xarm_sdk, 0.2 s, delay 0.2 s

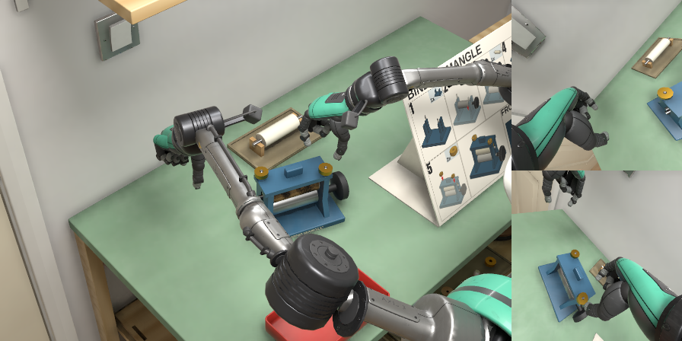R 573 43 1002, 0 0 -100, 97 25 0, 32, tips 15 14 124, 15 79 125, 6 44 74, -10 40 66, -22 39 60. L 684 276 1012, 0 0 -100, -96 29 0, 32, tips 15 -15 124, 15 -79 125, 6 -44 74, -10 -40 66, -22 -39 60. Base. Camera -108 850 1967, 52 -49 -70, -68 -74 1
right.set_servo_cartesian([572.6, 42.7, 1002.3, 179.9, 0.0, 104.2])
right.set_gripper_position(287)
right.move_thumb(15.3, 14.2, 124.3)
right.move_index(14.8, 79.5, 125.1)
right.move_middle(6.1, 43.7, 74.3)
right.move_ring(-9.9, 40.1, 66.1)
right.move_little(-21.5, 39.2, 59.8)
left.set_servo_cartesian([684.1, 276.3, 1012.4, 179.8, 0.0, -107.0])
left.set_gripper_position(283)
left.move_thumb(15.1, -14.6, 124.1)
left.move_index(14.8, -79.5, 125.2)
left.move_middle(6.4, -43.6, 73.8)
left.move_ring(-9.8, -39.9, 66.4)
left.move_little(-21.5, -38.9, 60.0)
base.move(0.0, 0.0, 0.0)

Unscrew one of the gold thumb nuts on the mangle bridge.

right.set_servo_cartesian([568.5, 40.0, 993.6, 180.4, 0.0, 104.2])
right.set_gripper_position(233)
right.move_thumb(15.3, 20.2, 124.3)
right.move_index(15.8, 74.4, 125.1)
right.move_middle(6.1, 43.7, 73.3)
right.move_ring(-10.0, 40.2, 65.9)
right.move_little(-21.5, 39.1, 58.7)
left.set_servo_cartesian([684.3, 276.4, 1012.2, 179.9, 0.0, -106.9])
left.set_gripper_position(282)
left.move_thumb(15.2, -14.7, 124.2)
left.move_middle(5.9, -43.4, 74.3)
left.move_ring(-9.9, -40.1, 66.0)
left.move_little(-21.3, -39.0, 60.0)
base.move(0.1, 0.0, 0.0)
